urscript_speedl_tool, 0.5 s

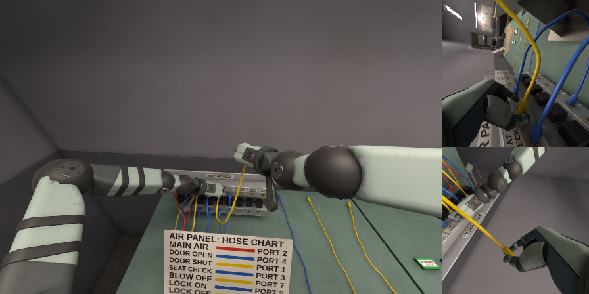R 83 296 351, 27 66 70, -87 -14 46, 2, tips 14 29 104, 14 51 105, 6 38 52, -9 37 47. L -12 558 421, 16 84 51, -99 11 12, 17, tips 12 -19 105, 13 -60 105, 5 -36 62, -8 -34 55. Base. Camera 1597, 0 58 82, 100 0 0

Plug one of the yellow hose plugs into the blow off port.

speedl(in_tool([0.009, -0.014, 0.018, 0.00, 0.05, -0.01]), a=5) # right
rq_move(255) # right
set_thumb([0.000, 0.000, 0.000]) # right
set_index([0.000, 0.000, 0.000]) # right
set_middle([0.000, 0.000, 0.000]) # right
set_ring([0.000, 0.000, 0.000]) # right
speedl(in_tool([0.007, -0.003, -0.020, -0.01, 0.00, 0.01]), a=5) # left
rq_move(200) # left
set_thumb([0.000, 0.000, 0.000]) # left
set_index([0.000, 0.000, 0.000]) # left
set_middle([0.000, 0.000, 0.000]) # left
set_ring([0.000, 0.000, 0.000]) # left
set_base([0.000, 0.000, 0.000])
